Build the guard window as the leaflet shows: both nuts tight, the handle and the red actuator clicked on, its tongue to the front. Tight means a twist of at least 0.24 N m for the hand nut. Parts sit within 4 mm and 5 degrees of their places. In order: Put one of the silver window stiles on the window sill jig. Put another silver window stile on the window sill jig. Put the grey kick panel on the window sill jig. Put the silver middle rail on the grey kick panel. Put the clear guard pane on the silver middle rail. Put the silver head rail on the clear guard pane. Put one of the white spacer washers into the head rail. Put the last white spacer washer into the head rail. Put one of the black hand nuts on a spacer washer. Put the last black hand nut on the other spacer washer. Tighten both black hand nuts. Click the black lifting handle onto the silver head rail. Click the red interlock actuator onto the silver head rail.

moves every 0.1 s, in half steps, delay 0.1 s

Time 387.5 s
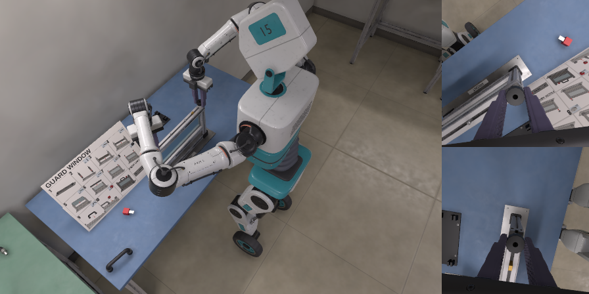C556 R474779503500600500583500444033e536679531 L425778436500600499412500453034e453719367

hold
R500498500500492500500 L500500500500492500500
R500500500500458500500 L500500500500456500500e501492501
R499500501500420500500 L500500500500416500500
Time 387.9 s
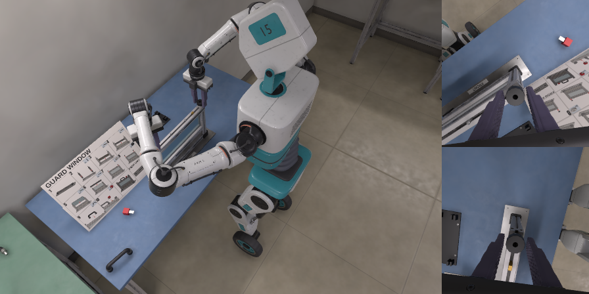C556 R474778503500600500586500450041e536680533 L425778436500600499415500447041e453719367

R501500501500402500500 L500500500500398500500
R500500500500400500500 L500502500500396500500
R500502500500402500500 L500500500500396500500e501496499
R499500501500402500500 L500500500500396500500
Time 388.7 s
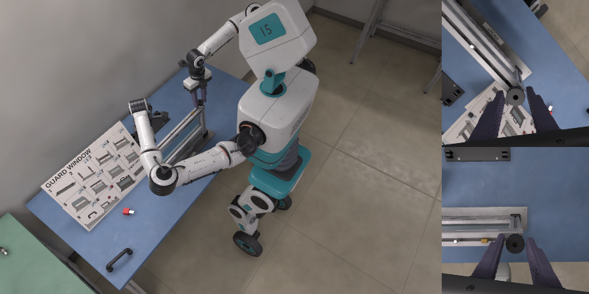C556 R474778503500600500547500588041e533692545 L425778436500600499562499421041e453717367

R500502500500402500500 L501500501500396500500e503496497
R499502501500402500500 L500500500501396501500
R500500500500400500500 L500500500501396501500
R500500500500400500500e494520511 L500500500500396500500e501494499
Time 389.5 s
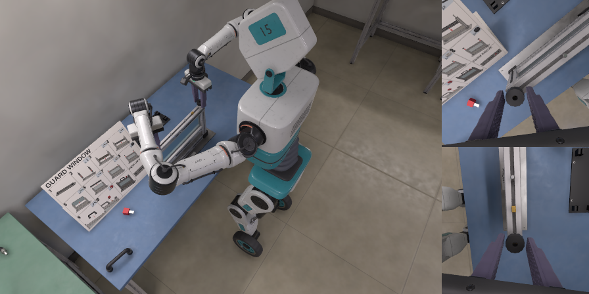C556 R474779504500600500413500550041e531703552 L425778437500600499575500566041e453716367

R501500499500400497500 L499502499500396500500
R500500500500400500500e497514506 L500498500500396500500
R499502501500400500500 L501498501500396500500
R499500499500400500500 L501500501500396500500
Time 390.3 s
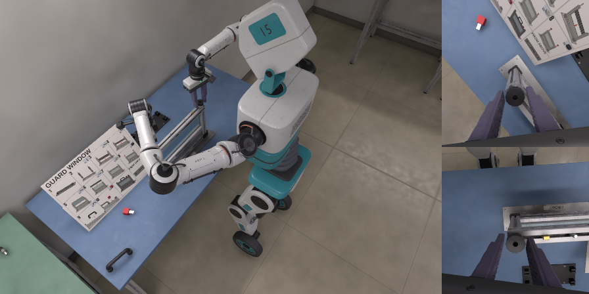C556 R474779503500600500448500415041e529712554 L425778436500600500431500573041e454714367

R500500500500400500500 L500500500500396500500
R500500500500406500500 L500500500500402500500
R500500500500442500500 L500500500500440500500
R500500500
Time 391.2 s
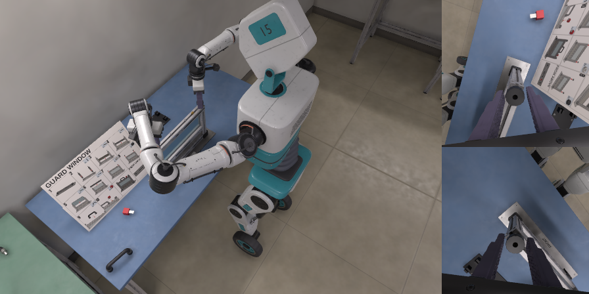C556 R474779503500600500510500400041e528714555 L425778436500600500401500514041e454714367

R500500500500500500500
hold
hold
hold
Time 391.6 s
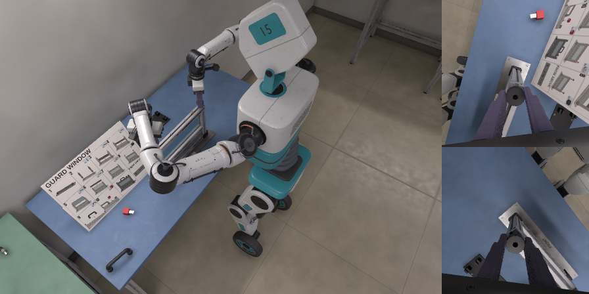C556 R474779503500600500510500400033e528714555 L425778436500600500401500514032e454714367

R500500500500508500493 L500500500500508500493
R500500500500542500500 L500500500500546500504e500496503
R500500500500580500500 L500500500500584500500
R500500500500598500500e506480497 L500500500500600500500
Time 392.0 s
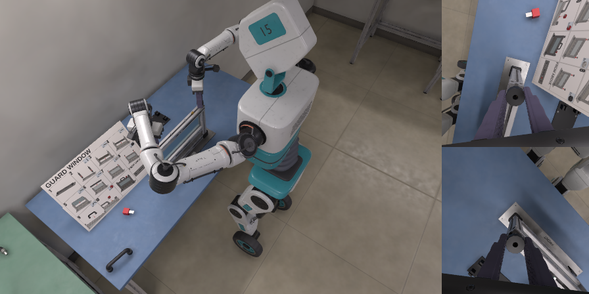C556 R474779503501600500487500401033e529713554 L425779436500600500407500538032e454714367

R500500500500596500500 L500500500500600500500
R500500500500570500500 L500500500500576500500
R500500500500544500500 L500500500500548500500
R500500500500536500500 L500500500500536500500
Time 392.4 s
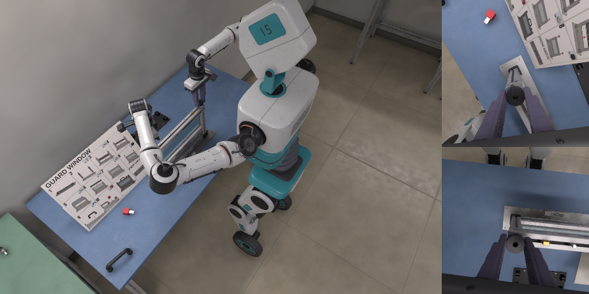C556 R474779503501600500430500429033e529710554 L425779436500600500451500587032e454715367

R500500500501534501500 L500500500500534500500e501492501
R500500500501532501500 L500500500500534500500
R500500500500536500500 L500500500499540501500
R500500500500562500500 L500500500500564500500
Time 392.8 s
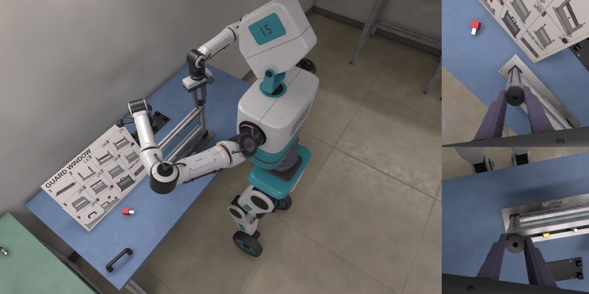C556 R474779503500600500413500451033e530709554 L425779436500600500478500598032e454714367

R500500500500582500500 L500500500500586500500
R500500500500568500500e503482494 L500500500500572500500
R500500500500546500500 L500500500500548500500
R500500500500534500500 L500500500500536500500
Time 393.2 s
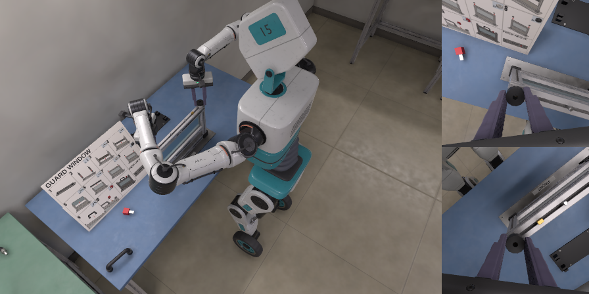C556 R474779503500600500400500495033e530706553 L425779436500600500526500597032e454715367

R500500500500532500500 L500500500500534500500
R500500500500534500500 L499500501500534500500
R500500500500538500500 L499500501500540500500
R500500500500560500500 L500500500501564501500e503498497
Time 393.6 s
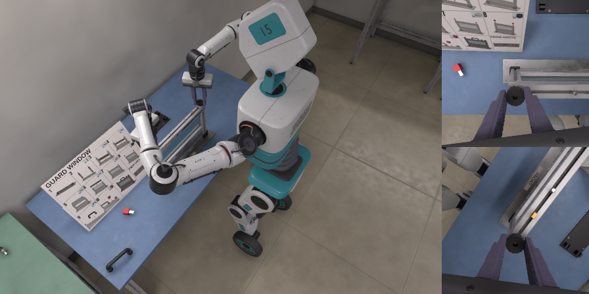C556 R474779503500600500402500522033e530704552 L425779436501600499552500586032e453716367

R500500500500586500500 L500500500501590501500
R500500500500598500500 L500500500500602500500
R500500500500594500500e506474489 L499500501500600500500
R500500500500570500500 L499500501501574501500
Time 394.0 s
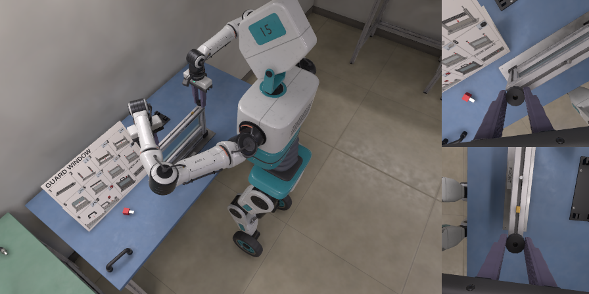C556 R474779503500600500435500576033e531700550 L425779436500600499594500534032e453716367

R500500500500546500500 L500500500501548501500
R500500500500536500500 L500500500501538501500
R500500500500534500500 L499500501500534500500
R500500500500532500500 L499500501500534500500
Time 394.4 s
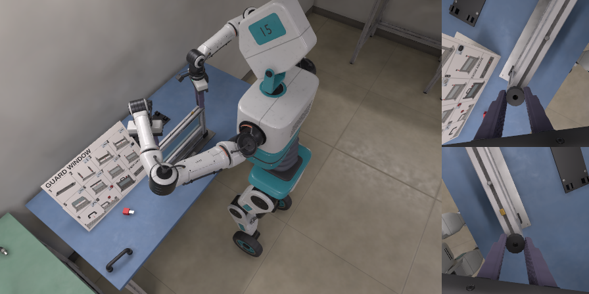C556 R474779503500600500468500595033e532698549 L425779436500600499600500495032e453717368

R500500500500536500500 L500500500501540501500e503496497
R500500500500560500500 L500500500501564501500
R500500500500586500500 L499500501500590500500
R500500500500598500500 L499500501500602500500
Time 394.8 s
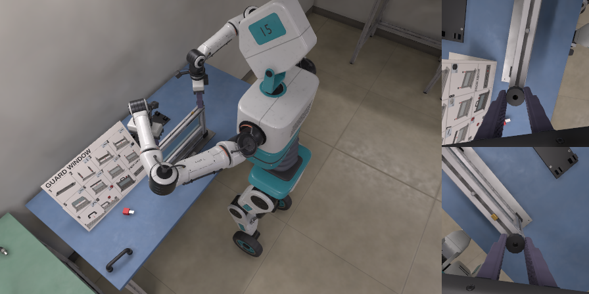C556 R474779503500600500507500600033e533695548 L425779436500600499589500454032e453717368

R500500500500594500500e506472477 L500500500501598501500
R500500500500572500500 L500500500503574500500e503500497
R500500500500546500500 L500500500501548499500
R500500500500534500500 L500500503500538500500
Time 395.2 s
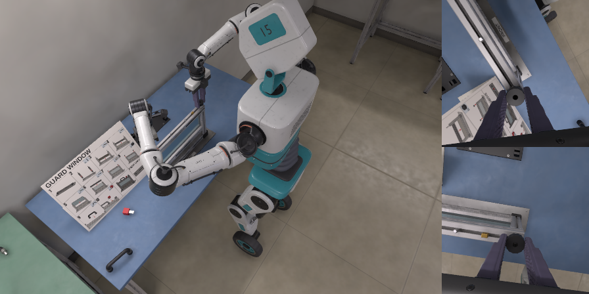C556 R474779503500600500564500577033e534690544 L425779436500600499544499410032e453718367

R500500500500532500500 L501500501500536500500
R500500500500532500500 L500500500500534500500
R500500500500538500500 L500500500501538499500
R500500500500562500500 L500500500501564499500
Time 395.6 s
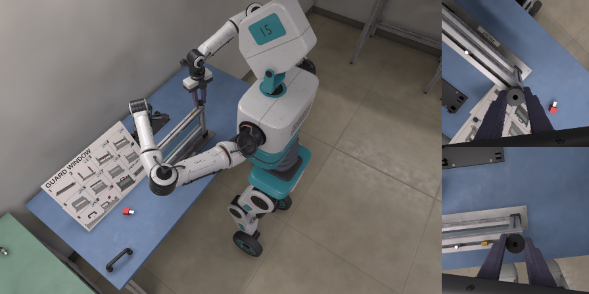C556 R474779503500600500582500558033e534688542 L425779436500600499517499402032e453718367

R500500500500582500500 L500500500500586500500
R500500500500568500500 L501500501500572500500e500498500
R500500500500546500500 L500500500500548500500
R500500500500534500500 L500500500500536500500
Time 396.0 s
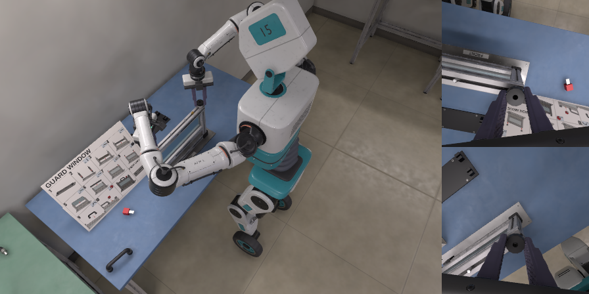C556 R474779503500600500599500511033e535685538 L425779436500600499465499406032e453718367

R500500500500532500500 L500500500501534499500
R500500500500532500500 L500500500501534499500
R500500500500538500500 L500500500500538500500
R500500500500562500500 L500500500500564500500
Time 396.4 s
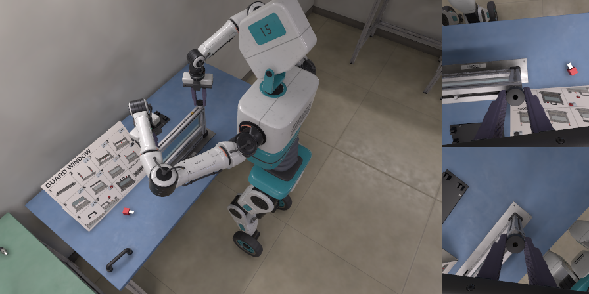C556 R474779503500600500598500480033e535683536 L425779436500600499438499422032e453719367

R500500500500578500500 L500500500500584500500e500500500
R500500500500554500500 L500500500500558500500
hold
hold
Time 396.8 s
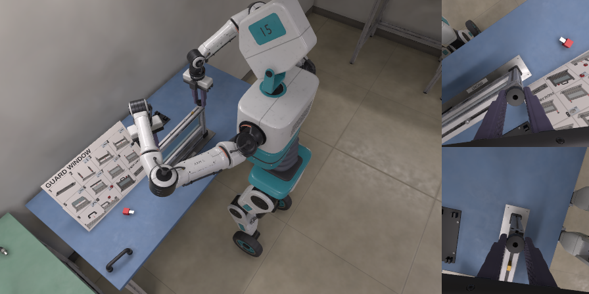C556 R474779503500600500583500445033e536680532 L425779436500600500412500453032e453719367

R500500500500500500500
R500500500500500500510 L500500500500500500510
R500500500500500500508 L500500500500500500509
hold
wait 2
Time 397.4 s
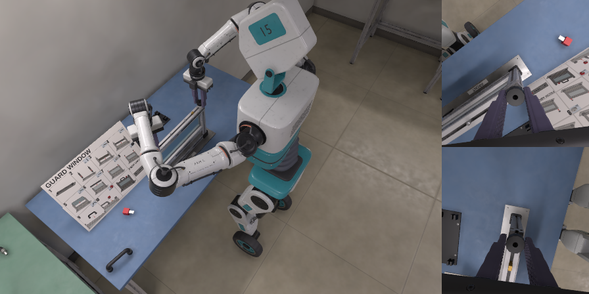C556 R474779503500600500583500444041e536680532 L425779436500600500412500453041e453719367

hold
R500500500500492500500 L500500500500492500500
R500500500500454500500 L500500500500454500500
R500500500500416500500 L500500500500414500500
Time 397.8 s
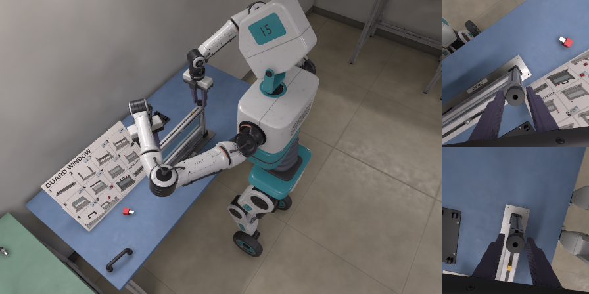C556 R474779503500600500591500458041e536681534 L425779436500600500420499440041e453719367

R499500501500400500500 L500500500500398500500e501492501
R499500501500396500500 L500500500500394500500
R500500500500394500500 L500498500500394500500
R500500500500394500500 L500500500501394499500
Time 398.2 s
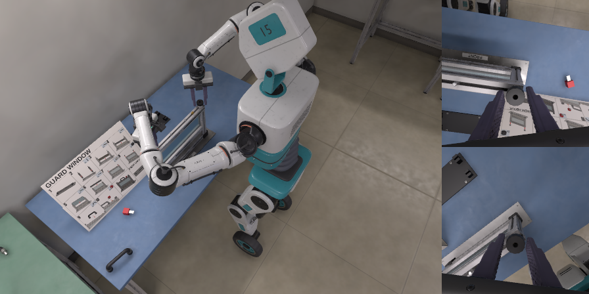C556 R474779503500600500593500536041e534688541 L425779436500600499488499401041e453718367

R500500500500396500500e494522520 L500500500501394499500e501494499
R500500500500396500500 L500500500500394500500
R500500500500396500500 L501500501500394500500
R500502500500396500500 L501500501500394500500
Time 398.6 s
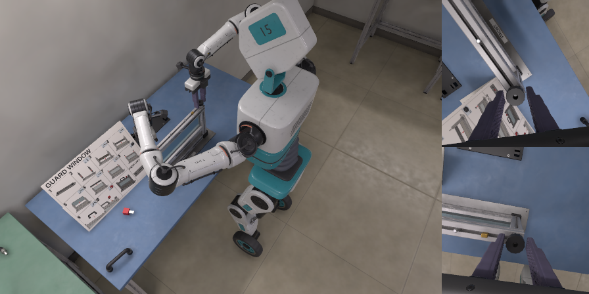C556 R474779503500600500529500596041e533693546 L425779437500600499572500431041e453718367

R500500500500394500500 L500500500500394500500e501492501
R501500499500394500500 L500500500500394500500
R501500499500396500500 L500500500500394500500
R500500500500396500500 L500500500500394500500
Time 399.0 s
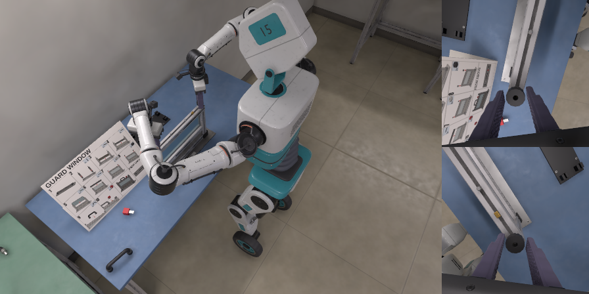C556 R474779503500600500450500587041e532699550 L425779437500600499600500505041e453717367

R500500500500396500500e496518510 L499500499500394500500e504494499
R500500500500396500500 L500500500500394500500
R500500500500394500500 L500500500500394500500
R500502500499394499500 L500500500500394500500
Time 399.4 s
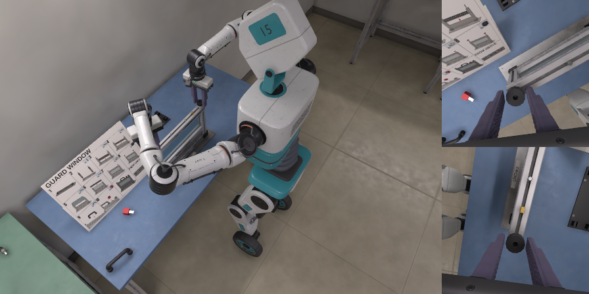C556 R474779504500600500403500523041e531704552 L425779436500600500564500577041e454716367

R500502500500396500500 L500500500499392501500e501492501
R500500500500396500500 L500500500499394501500
R500500500501394499500e496514501 L500500500500394500500
R500500500501394499500 L500500500500394500500
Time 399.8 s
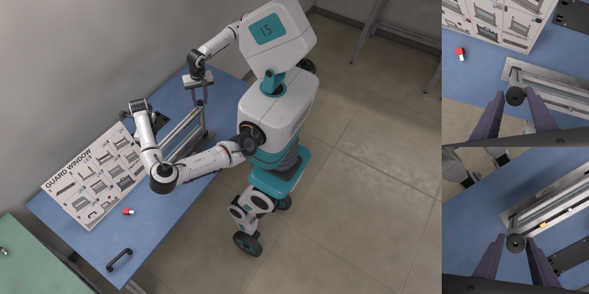C556 R474779504500600500416500445041e530709554 L425779436500600499487501599041e454715367

R499500499500396500500 L500500500500394500500e501492501
R500500500500396500500 L500500500500394500500
R501500501500396500500 L500500500500394500500
R501500499500402500500 L500500500500400500500
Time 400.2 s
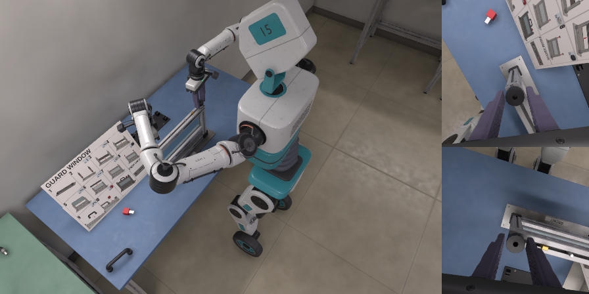C556 R474779503500600500472500404041e529713555 L425779436500600500425500566041e454714367

R500500500500440500500 L500500500500438500500
R500500500500480500500
hold
hold
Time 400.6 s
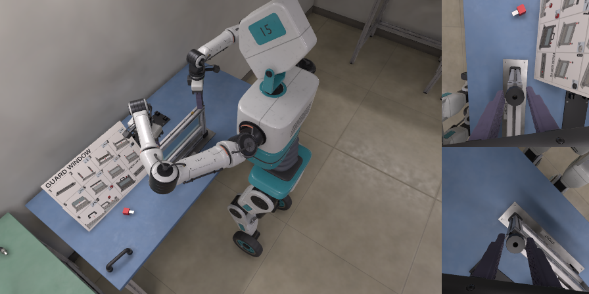C556 R474779503500600500499500400041e529714555 L425779436500600500410500543041e454714367

R500500500500500500485 L500500500500500500485
hold
hold
hold
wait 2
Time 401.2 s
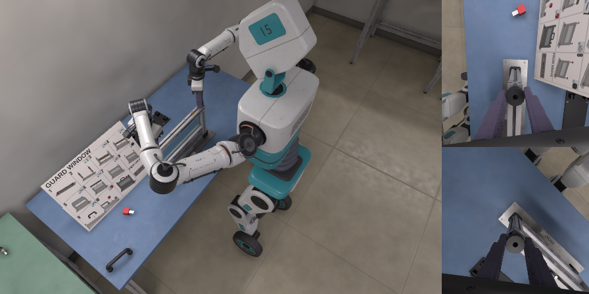C556 R474779503500600500499500400033e529714555 L425779436500600500410500543032e454714367

R500500500500508500500 L500500500500508500493e501492501
R500500500500546500500 L500500500500546500504
R500502500500586500500e501484496 L500500500500586500500
R500502500500602500500 L500500500500602500500
